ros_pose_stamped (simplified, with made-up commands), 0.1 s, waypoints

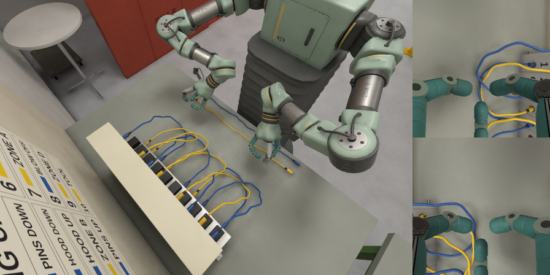R 422 -239 97, 54 -41 -73, -58 45 -68, 25, tips 0 -20 132, 17 10 132, -18 10 132. L 425 185 131, 51 41 -76, 58 48 65, 25, tips 0 20 132, 18 -11 132, -18 -11 132. Base. Camera 761 253 839, -31 -36 -88, -71 70 -3
right_pose: {position: {x: 0.4222, y: -0.2390, z: 0.0974}, orientation: {x: -0.409, y: 0.836, z: -0.326, w: 0.165}}
right_gripper: {position: 0.0246}
right_thumb: {thumb_x: 0.0000, thumb_y: -0.0205, thumb_z: 0.1323}
right_index: {index_x: 0.0175, index_y: 0.0098, index_z: 0.1322}
right_middle: {middle_x: -0.0178, middle_y: 0.0098, middle_z: 0.1322}
left_pose: {position: {x: 0.4248, y: 0.1853, z: 0.1313}, orientation: {x: 0.400, y: 0.847, z: 0.315, w: 0.151}}
left_gripper: {position: 0.0252}
left_thumb: {thumb_x: 0.0000, thumb_y: 0.0204, thumb_z: 0.1322}
left_index: {index_x: 0.0176, index_y: -0.0108, index_z: 0.1321}
left_middle: {middle_x: -0.0178, middle_y: -0.0105, middle_z: 0.1323}
base: {forward: 0.0000, left: 0.0000, turn_left: 0.000}

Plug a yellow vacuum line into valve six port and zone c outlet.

right_pose: {position: {x: 0.3803, y: -0.2525, z: 0.0841}, orientation: {x: -0.204, y: 0.913, z: -0.345, w: 0.076}}
right_gripper: {position: 0.0244}
right_thumb: {thumb_x: 0.0000, thumb_y: -0.0205, thumb_z: 0.1322}
right_index: {index_x: 0.0166, index_y: 0.0093, index_z: 0.1321}
right_middle: {middle_x: -0.0172, middle_y: 0.0105, middle_z: 0.1323}
left_pose: {position: {x: 0.3754, y: 0.2215, z: 0.0989}, orientation: {x: 0.178, y: 0.918, z: 0.347, w: 0.068}}
left_gripper: {position: 0.0250}
left_thumb: {thumb_x: 0.0000, thumb_y: 0.0204, thumb_z: 0.1321}
left_index: {index_x: 0.0177, index_y: -0.0107, index_z: 0.1321}
left_middle: {middle_x: -0.0180, middle_y: -0.0105, middle_z: 0.1322}
base: {forward: -0.0001, left: 0.0003, turn_left: 0.001}
